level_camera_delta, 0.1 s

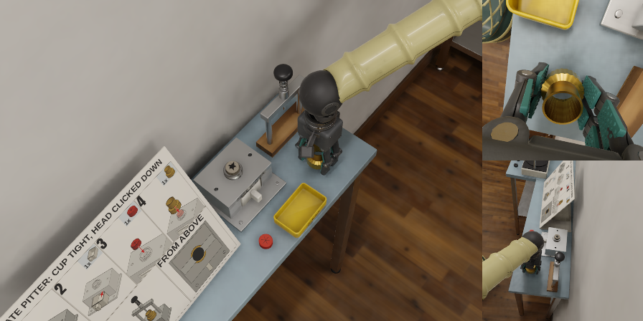R 81 1085 637, 0 100 -1, -75 1 66, 50. Camera 1118, -7 86 50, 100 9 0

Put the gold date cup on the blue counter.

R500502500500500500495
